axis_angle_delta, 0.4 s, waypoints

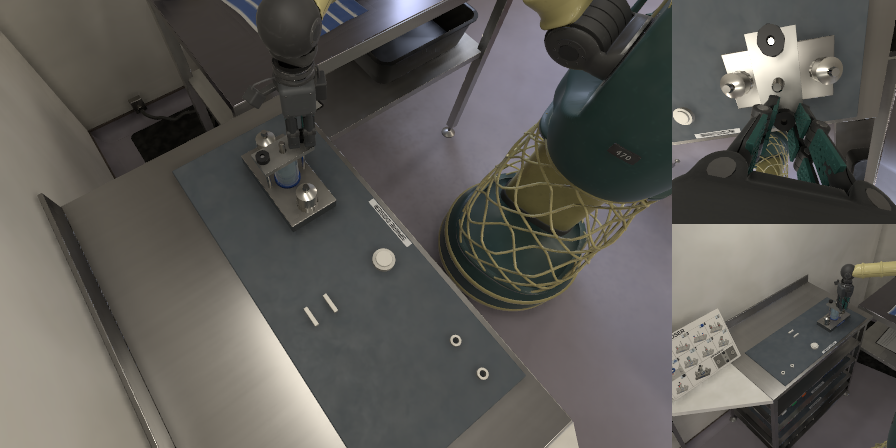R 672 -513 159, 0 0 -100, -64 -77 0, 23. Camera 995 -165 755, -34 -26 -90, -64 76 2

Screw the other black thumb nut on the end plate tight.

position: 0.0 -0.1 -0.1; rotation: 0.00 0.00 -1.00 46.2; gripper: 0.0
